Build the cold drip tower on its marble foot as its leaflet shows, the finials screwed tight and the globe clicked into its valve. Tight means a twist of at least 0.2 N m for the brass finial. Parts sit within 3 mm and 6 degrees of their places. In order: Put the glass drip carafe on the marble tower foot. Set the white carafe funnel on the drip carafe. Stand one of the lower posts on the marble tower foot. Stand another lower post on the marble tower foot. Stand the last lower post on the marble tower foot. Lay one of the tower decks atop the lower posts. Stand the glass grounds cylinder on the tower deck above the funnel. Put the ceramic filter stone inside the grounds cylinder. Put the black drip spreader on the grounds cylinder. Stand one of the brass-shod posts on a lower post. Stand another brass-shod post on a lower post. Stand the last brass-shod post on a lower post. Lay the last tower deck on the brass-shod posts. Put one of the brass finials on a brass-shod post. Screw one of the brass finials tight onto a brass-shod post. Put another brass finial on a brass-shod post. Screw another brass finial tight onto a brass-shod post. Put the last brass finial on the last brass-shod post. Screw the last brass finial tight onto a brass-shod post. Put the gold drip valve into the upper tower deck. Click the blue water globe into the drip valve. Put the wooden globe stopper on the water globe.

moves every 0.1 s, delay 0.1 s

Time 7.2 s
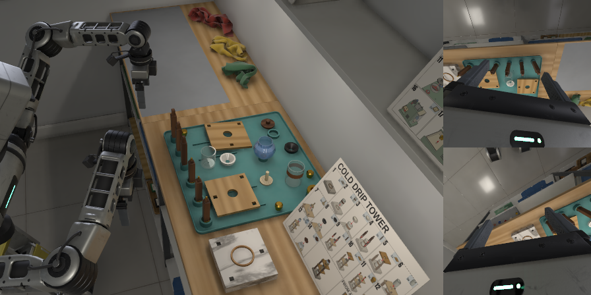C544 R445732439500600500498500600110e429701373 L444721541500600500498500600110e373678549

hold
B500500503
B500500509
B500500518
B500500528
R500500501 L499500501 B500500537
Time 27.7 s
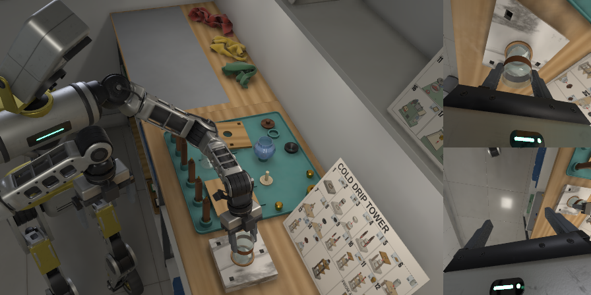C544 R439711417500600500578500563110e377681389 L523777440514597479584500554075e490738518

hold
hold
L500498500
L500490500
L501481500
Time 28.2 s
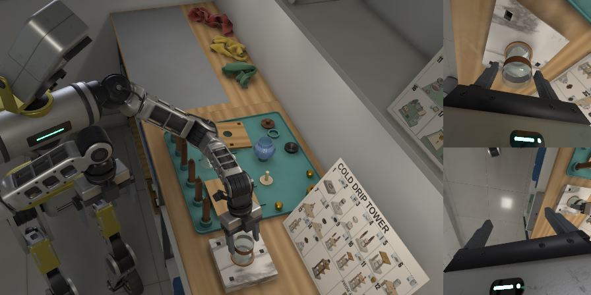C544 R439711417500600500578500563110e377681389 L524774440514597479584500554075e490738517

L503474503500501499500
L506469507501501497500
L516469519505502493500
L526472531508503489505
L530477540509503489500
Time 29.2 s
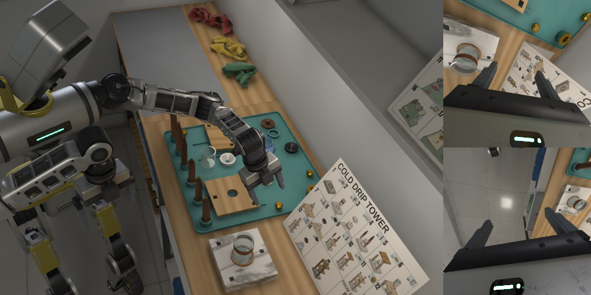C544 R439711417500600500578500563110e377681389 L544753477537593501581468548080e495723537

L510499554506496499500
L506501554505496501500
L502505554504495502500
L498507554503494503500
L493510553502494504500
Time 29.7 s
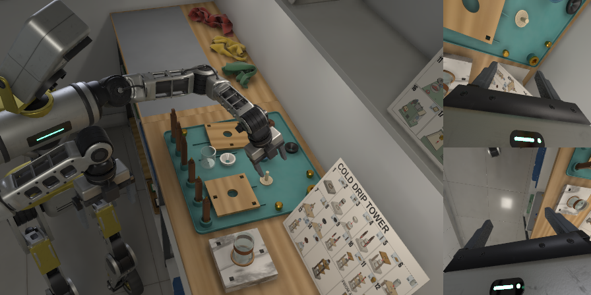C544 R439711417500600500578500563110e377681389 L546755507534593511578466553080e489709559

L489513551501494505500e481443527
L484516548500493506500e480448519
L480519546499493507500e480458514
L476523543498493508500
L472526539496493509500
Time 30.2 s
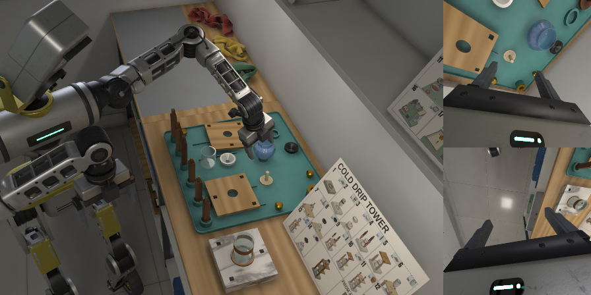C544 R439712417500600500578500563110e377681389 L536766532520597513574476563080e478683569

L468528533494493510500
L465530527493493510500
L463532520493494509500
L464533514493495509500
L473529507494496507500
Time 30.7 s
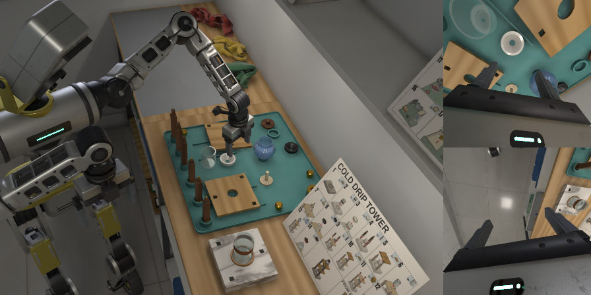C544 R439711417500600500578500563110e377681389 L517783544502600502568497573080e473678573

L484523503496498504500
L492513501
L497504500500500501500
L500500500
hold
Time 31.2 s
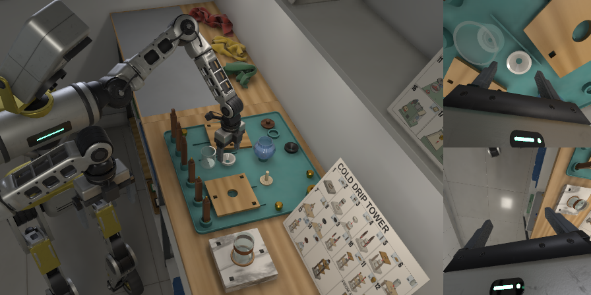C544 R439711417500600500578500563110e377681389 L514787544500600499568501574080e474680573

hold
L501502500
L501504500
L501506501
L501506501
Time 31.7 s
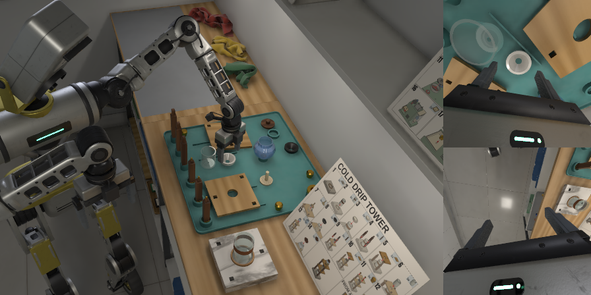C544 R439711417500600500578500563110e377681389 L515789545500600499568501574080e474681572

L501506501
L500506501
L500506501501500500500
L500505500
L500505499
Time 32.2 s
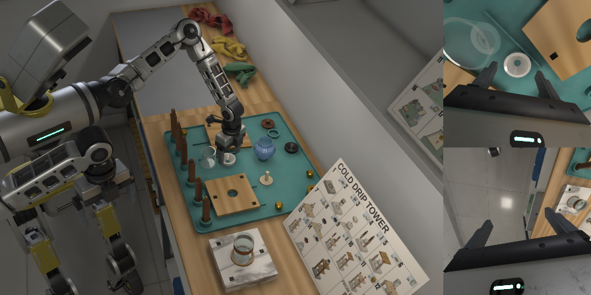C544 R439711417500600500578500563110e377681389 L515792545500600500568500574080e476683572

L500506500
L500506501
L500506500
L500505500
L500503500
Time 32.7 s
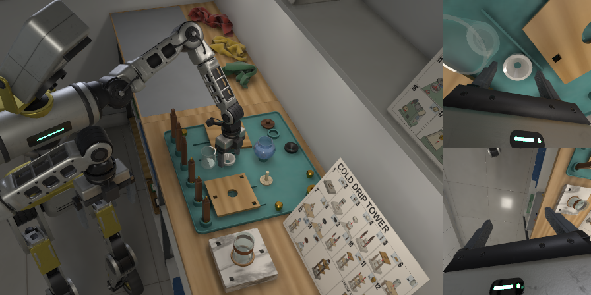C544 R439711417500600500578500563110e377681389 L515795545500600500568500574080e477685571

hold
hold
L500500500500500500473
hold
hold
hold
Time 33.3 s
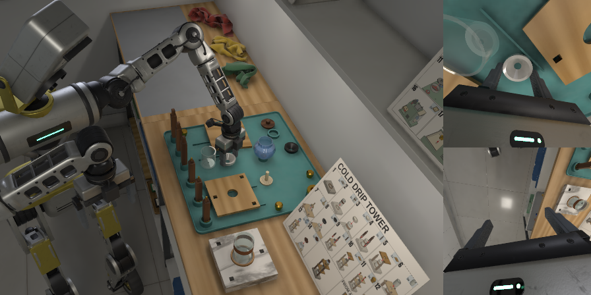C544 R439711417500600500578500563110e377681389 L515795545500600500568500574057e477685571

hold
L500500500500500500493
L500500500500500500504
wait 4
L499490499
L499480499500499499500
L499471500
L499470500
L500480500
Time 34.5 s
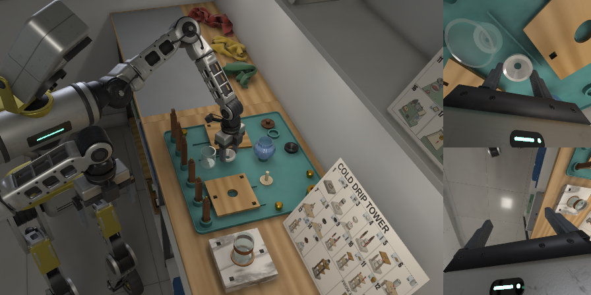C544 R439711417500600500578500563110e377681389 L514784545501600500567499574057e472678573

hold
hold
hold
L501497490499501500500
L502494478500503500500
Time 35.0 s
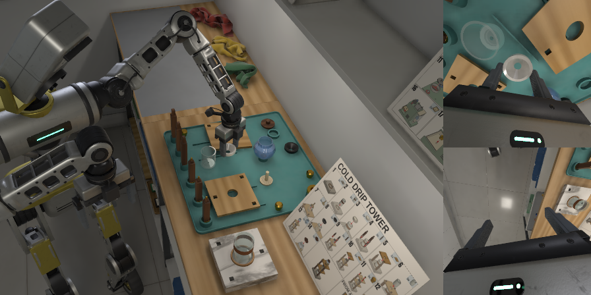C544 R439711417500600500578500563110e377681389 L515782543501600500567500574057e472677573

L503491465500505500500
L505490456500506500500
L505490451500507501500
L505490450500507500500
L505490450500507500500
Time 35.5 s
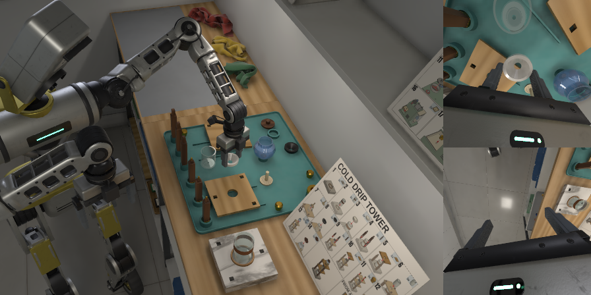C544 R439711417500600500578500563110e377681389 L517777520500600500575500566057e479686570

L505490450500507500500
L505489450499507500500
L505489450499507500500
L505490450500507500500
L505490450500507500500e517544461
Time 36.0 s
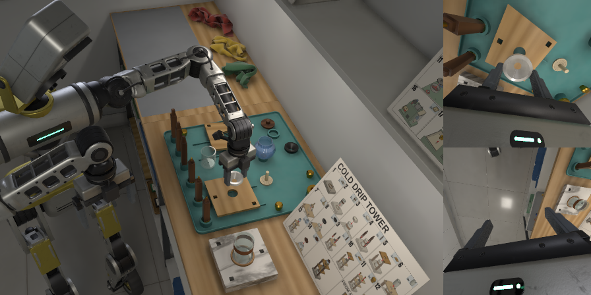C544 R439711417500600500578500563110e377681389 L519772495500600499583501556057e489711558

L505490450500507500500e516533455
L505489450500507499500
L504490450500508499500
L504490450500508500500
L505489450500507500500
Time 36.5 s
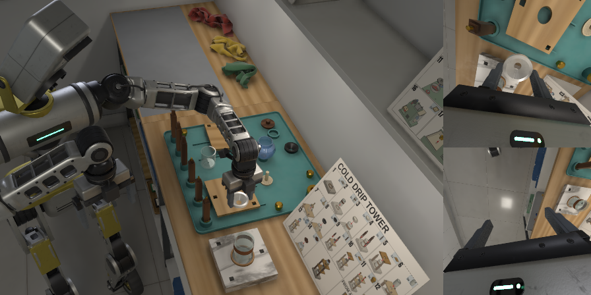C544 R439711417500600500578500563110e377681389 L521766465499600500590501543057e496724531

L505489450500507500500
L505491451500507500500
L504495454499506499500
L503504468499505499500
L502513483500504499500
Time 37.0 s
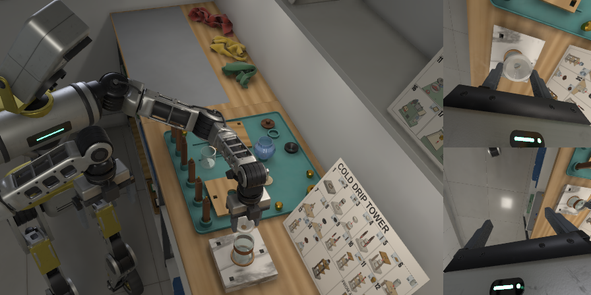C544 R439711417500600500578500563110e377681389 L523762442499600500595501533057e495723506

L502511494
hold
hold
hold
hold
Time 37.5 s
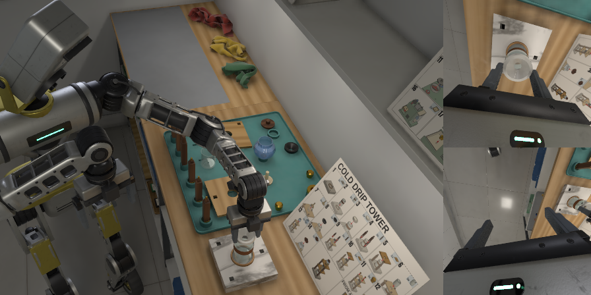C544 R439711417500600500578500563110e377681389 L524765439500600500595500530057e495724504

hold
L499502500
L499504500
L500505499499500500500
L500505499
L500504500
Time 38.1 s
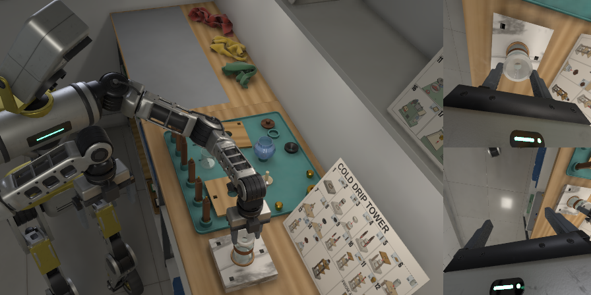C544 R439711417500600500578500563110e377681389 L524767439500600499595500530057e495725504

L500504500
L500504500
L500504500
L500504500
hold
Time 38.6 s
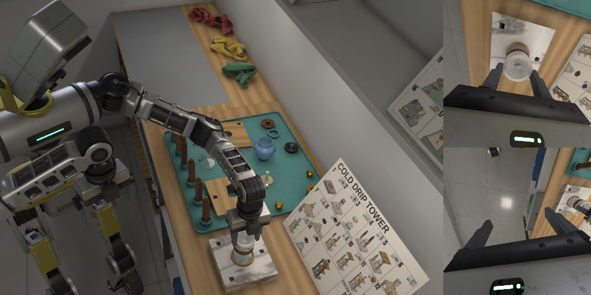C544 R439711417500600500578500563110e377681389 L524769439500600499595500530057e494726504

hold
L500502500500500501515
hold
hold
hold
hold
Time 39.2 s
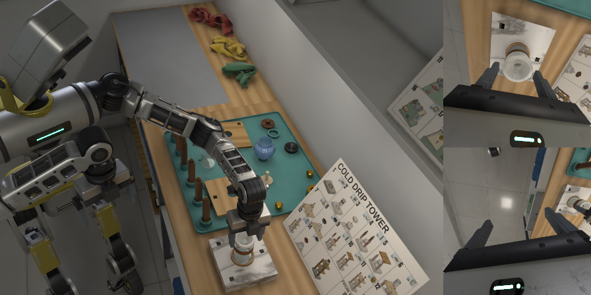C544 R439711417500600500578500563110e377681389 L524770439499600499595501530072e494726504

hold
L500490500
L499481502500501500500
L497476512500506499500
L494476524499512499474
L491483535499516500500
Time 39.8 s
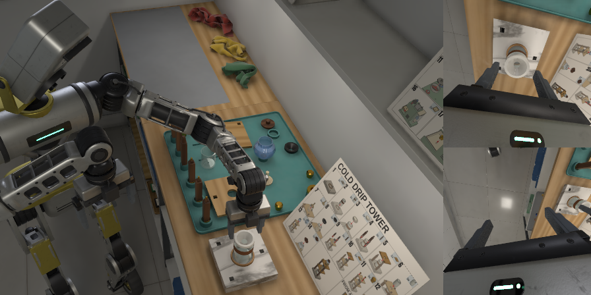C544 R439711417500600500578500563110e377681389 L522759446500600498598500519057e496723510

L489492542499518500500
L488496544499518500500e500494552
L488496545498518501500
L487496545498519501500
L486497544499519501500
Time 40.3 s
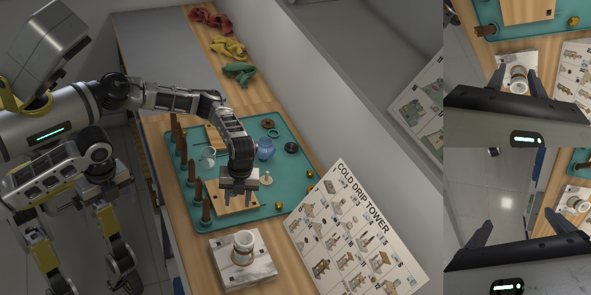C544 R439711417500600500578500563110e377681389 L516757468500600495599500488046e496719537

L485496544499519501500
L484496543499518501500
L482496542499518501500
L480496541499519501500
L478496541499519501500
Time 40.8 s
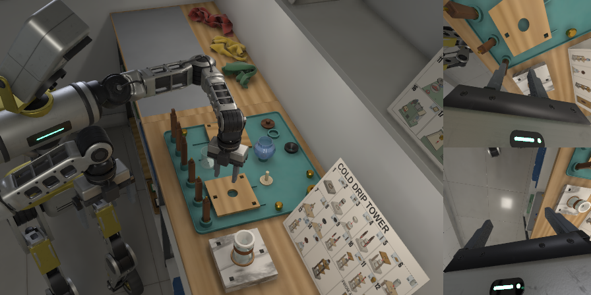C544 R439711417500600500578500563110e377681389 L507755491497600494589500454046e486701563

L476496540499518502500e466449534
L474495539498518502500e463456527
L473495538498518501500
L472496537499518501500
L471496536499518502500
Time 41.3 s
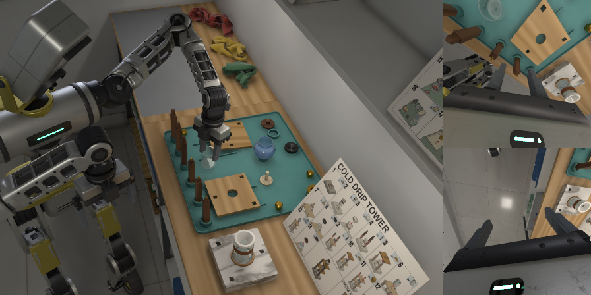C544 R439711417500600500578500563110e377681389 L493753512493600493568499427046e466677578

L470495535499519502500
L470496535500519501500
L470497535500518501500
L471499533500517502500
L479504525500515502500
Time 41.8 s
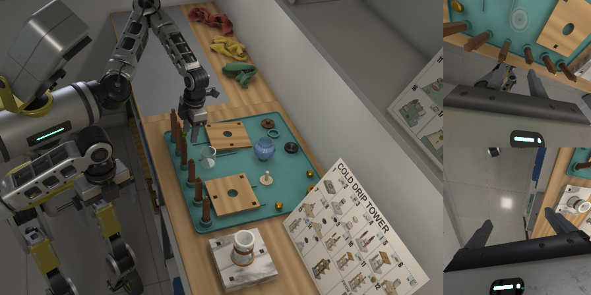C544 R439711417500600500578500563110e377681389 L476751533488599495538499407046e440669586

L487509515500511501500
L495508507500505501500
hold
L500500501
hold
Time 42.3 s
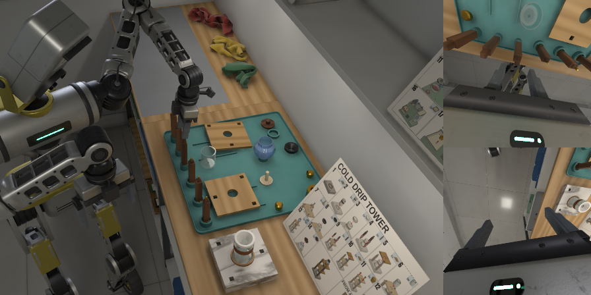C544 R439711417500600500578500563110e377681389 L474754536487599495531500405046e436669586

L500502500
L501509501
L501518501501500500500
L501526501
L500530500
L500527500e517509500
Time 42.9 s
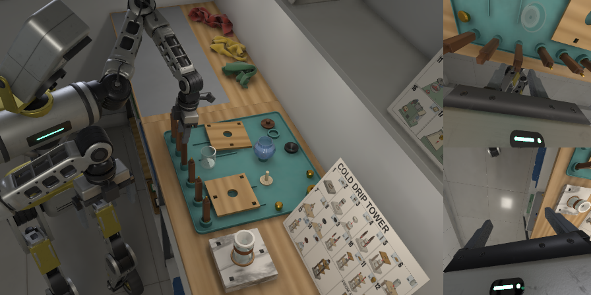C544 R439711417500600500578500563110e377681389 L474763536487599496531501405046e443671586

L500522500
L501516500
L500511500
L500506500
hold
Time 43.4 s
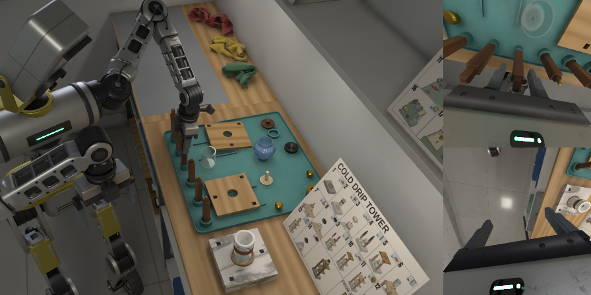C544 R439711417500600500578500563110e377681389 L474773536487599496531500405046e449674585

hold
L500499500500500500460
L500499500500500500460
L500500500500500500460
hold
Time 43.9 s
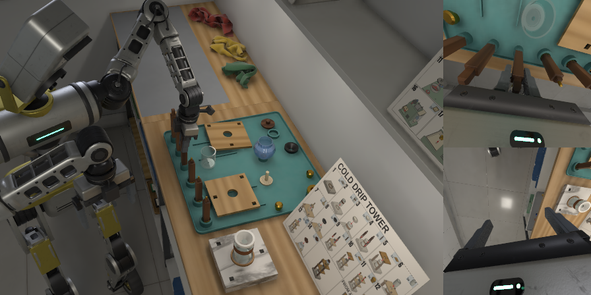C544 R439711417500600500578500563110e377681389 L474772536487599496531500405019e449674585

L500499500
L500493500
L500485500
L499480500
L500477500
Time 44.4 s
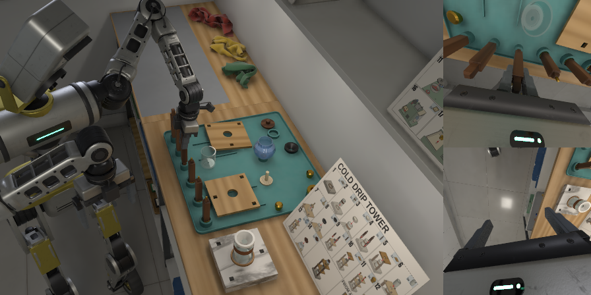C544 R439711417500600500578500563110e377681389 L474767536487599496531500405019e445672586

L500475500
L500476500
L500485500
L500495500
hold
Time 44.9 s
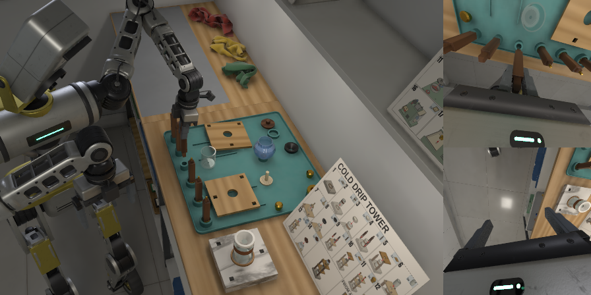C544 R439711417500600500578500563110e377681389 L474757536487599496531500405019e439669586

L500500500
L502500499
L511499494
L522499487
L534499480e539516495
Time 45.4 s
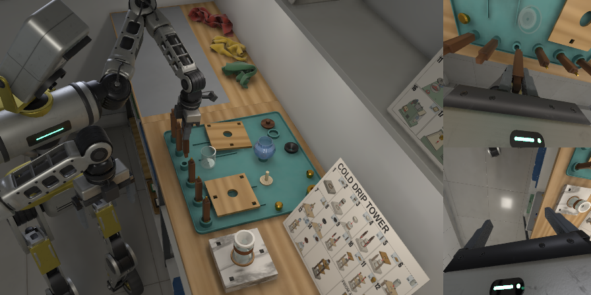C544 R439711417500600500578500563110e377681389 L480757532486599496531501405019e445671585

L543500475
L548501472
L548501471
L547501470
L546501469
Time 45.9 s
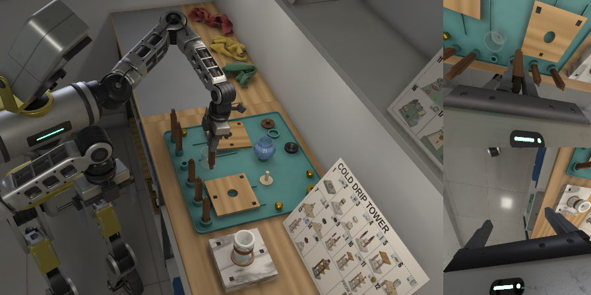C544 R439711417500600500578500563110e377681389 L506757516486599496531501405019e470684577

L543501465
L540501461
L536500458
L533500455
L528500452
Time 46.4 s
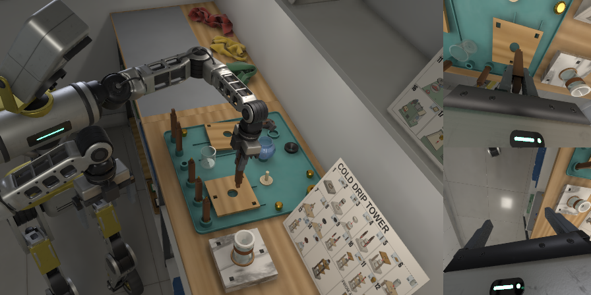C544 R439711417500600500578500563110e377681389 L525758494486599496531501405019e490707557

L523501449e522526446
L519500447
L515499446
L513500445
L512501445
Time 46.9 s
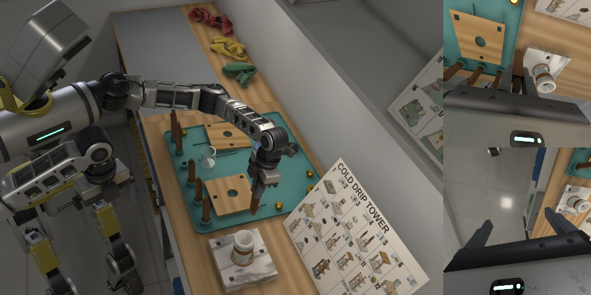C544 R439711417500600500578500563110e377681389 L533758467485599496531501405019e498716526

L512501445
L511503449
L508510464
L505516481
L504511493
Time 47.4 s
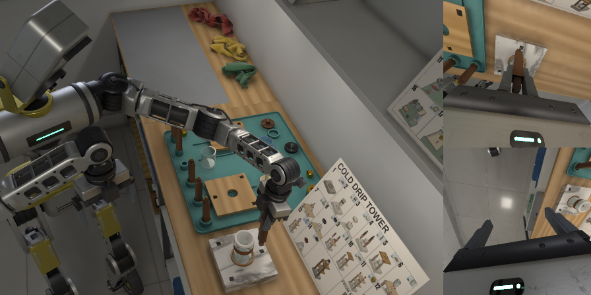C544 R439711417500600500578500563110e377681389 L537763445486599496531501405019e496715500

hold
L501500500
hold
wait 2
L500501500
L500503501499501500500
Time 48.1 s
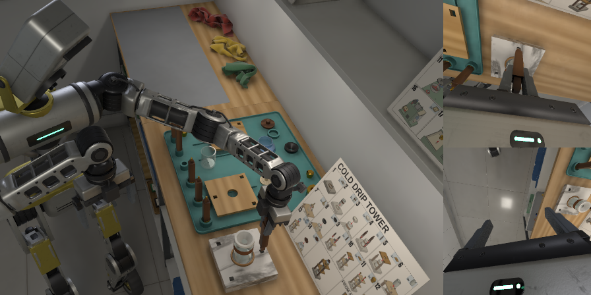C544 R439711417500600500578500563110e377681389 L537764445487599496531500405019e496715500

L500505501
L500505500
L500504499
L500505500
L500505500
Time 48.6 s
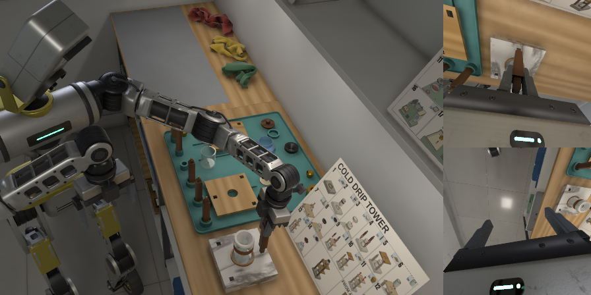C544 R439711417500600500578500563110e377681389 L537766445487599495530500405019e496717500

L500505500
L500505500
L500505500
L500505500
L500505500
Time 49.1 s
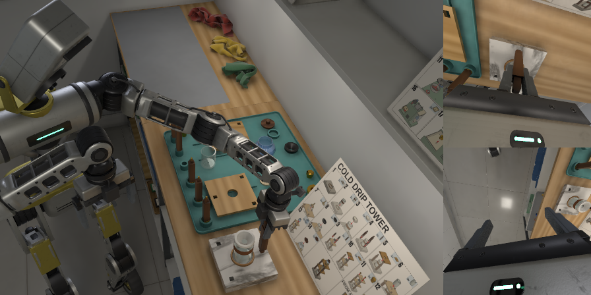C544 R439711417500600500578500563110e377681389 L537769445487599495530500405019e495718500

L500504500
L500504500
L500505500
L500505500
L500504500
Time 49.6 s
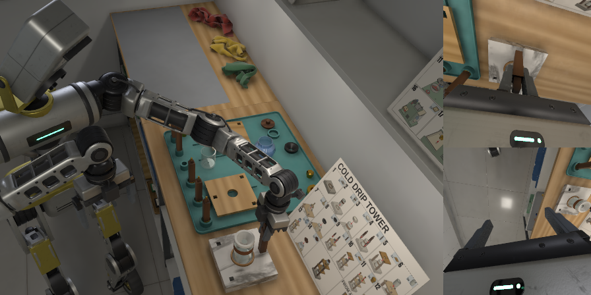C544 R439711417500600500578500563110e377681389 L537772445487599495530500405019e495719500

L500503500
hold
hold
L500501500500500500517
hold
hold
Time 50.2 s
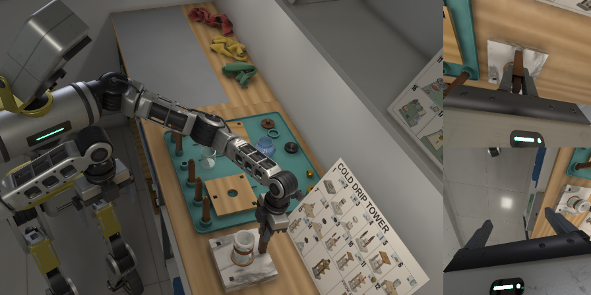C544 R439711417500600500578500563110e377681389 L537772445487599496530500405036e495719500

hold
L500500500
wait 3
L500490500
L500480500
L500474500
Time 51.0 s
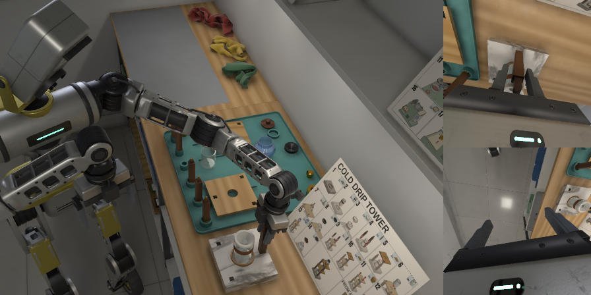C544 R439711417500600500578500563110e377681389 L537770445487599495530500405036e496718500

L500473500
L500472500
L499470501
L495464507500500501500e504485511
L489458516500500502500
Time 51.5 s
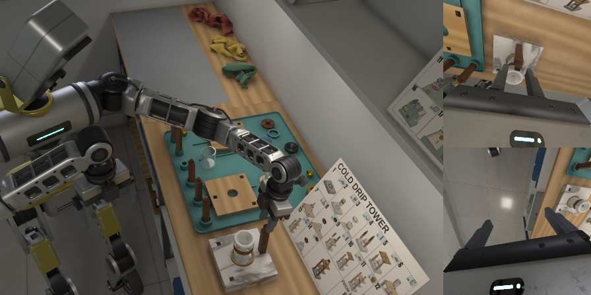C544 R439711417500600500578500563110e377681389 L537754446487599495530499405036e497711502

L482464529500500502500e507492538
L475476538499500503510e506493554
L470491545499500503500e503494561
L468500547499500504500e496497563
L468504547499500504500e491497559
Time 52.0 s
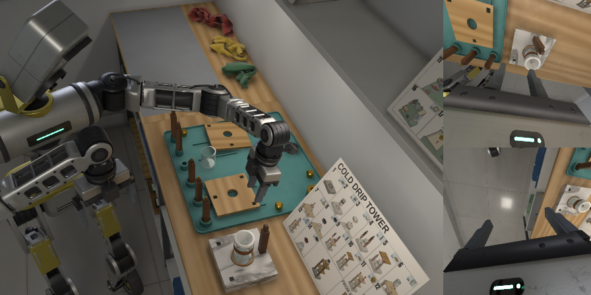C544 R439712417500600500578500563110e377681389 L525741464484598494530499405046e499708530

L468505547500500504500
L468506547500500504500
L469506546499500504500
L469505546499500504500
L469505547499500504500
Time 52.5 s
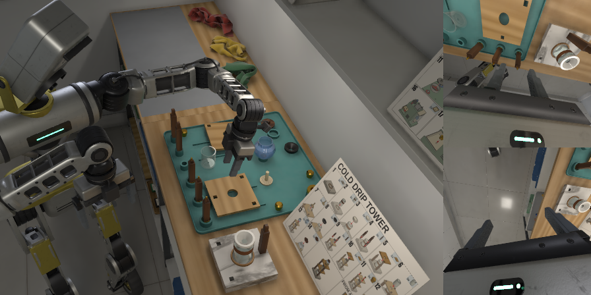C544 R439711417500600500578500563110e377681389 L509743489478597493531500405046e488702560

L468505547499500504500
L469505547499500503500
L469505546499500503500e455478536
L469505547499500504500
L469504547499500504500
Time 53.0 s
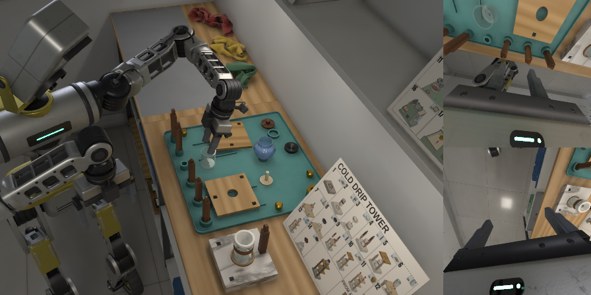C544 R439711417500600500578500563110e377681389 L492746515473596491531500405046e465689582

L469504546500500503500
L469504546500500503500
L469505546499500503500
L470505546499500503500
L472506543500501503500e452498506
